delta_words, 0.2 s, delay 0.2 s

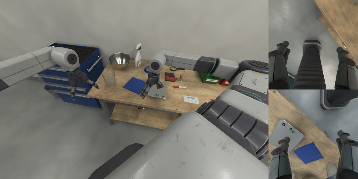R 128 501 431, 0 100 0, -83 0 -56, 126, tips 0 -75 146, 12 74 147, -12 74 147. L -295 448 373, 0 100 0, 83 0 56, 126, tips 0 75 145, 12 -74 147, -12 -74 147. Camera 683, 1 75 67, 100 -2 0

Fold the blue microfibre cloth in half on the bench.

R left 2 down 2 away 16 ccw 2 close 14t500512500i500489500m500489500 L right 0
